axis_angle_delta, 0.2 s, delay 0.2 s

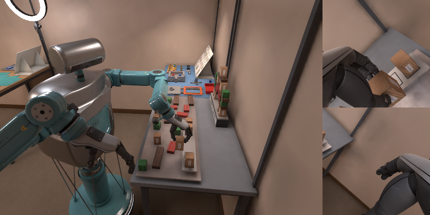R 453 -371 332, 0 0 -100, 98 20 0, 96, tips 15 -12 123, 21 106 124, 4 106 125. L 580 16 133, -1 -1 -100, -99 -13 1, 35, tips 15 -22 124, 21 -72 125, 4 -72 125. Base. Camera 699 -674 729, -25 82 -51, 96 28 -3

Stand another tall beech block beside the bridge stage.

right position: 0.0 0.0 0.0
left position: 4.9 0.7 -2.5; rotation: 0.01 -0.29 0.96 1.9; gripper: 2.0; thumb: 0.1 -1.4 -0.3; index: 0.0 0.9 -0.2; middle: 0.0 0.5 -0.2
base: 0.0 0.0 0.0
